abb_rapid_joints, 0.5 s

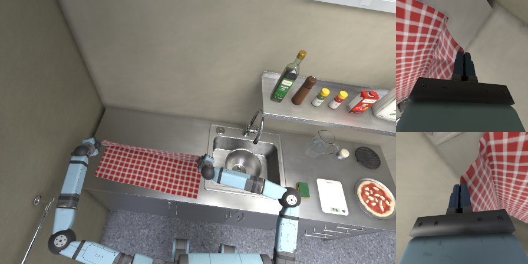R joints 117 3 -102 88 -110 69 -161, 641 120 1095, 73 13 -67, -67 35 -66, 2. L joints -28 108 28 75 110 -47 -77, 649 748 1092, 73 2 -69, 64 34 69, 2. Torso joints 153. Camera 91 201 2255, 53 -2 -85, 11 -99 9
T_ROB_R: MoveAbsJ [117.4,3.3,-102.1,87.7,-109.7,69.4,-160.5], vmax, fine, tool0;
T_ROB_R: g_MoveTo 1.9;
T_ROB_L: MoveAbsJ [-27.6,107.7,28.1,75.1,109.7,-47.0,-77.3], vmax, fine, tool0;
T_ROB_L: g_MoveTo 2.0;
Set_torso [153.3];

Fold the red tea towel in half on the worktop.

T_ROB_R: MoveAbsJ [117.7,3.2,-101.8,95.4,-108.0,72.5,-156.4], vmax, fine, tool0;
T_ROB_R: g_MoveTo 0.4;
T_ROB_L: MoveAbsJ [-22.9,102.3,25.6,78.9,105.3,-52.2,-80.7], vmax, fine, tool0;
T_ROB_L: g_MoveTo 0.0;
